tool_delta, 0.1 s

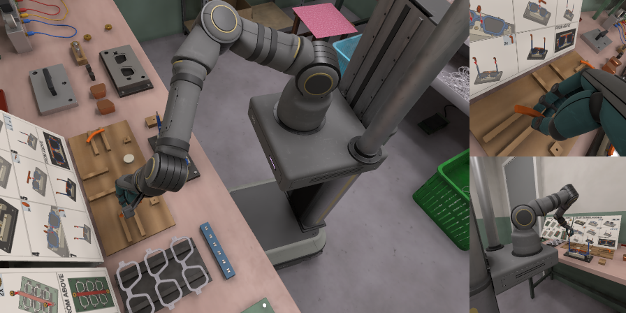R -190 673 315, -11 97 -23, -73 8 68, 3, tips 13 31 104, 20 46 105, 6 47 105. Base. Camera 1580, 7 82 57, 100 -9 0

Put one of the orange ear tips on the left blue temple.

R500499467513517486497t501510497i499495498m499497499 B500500500
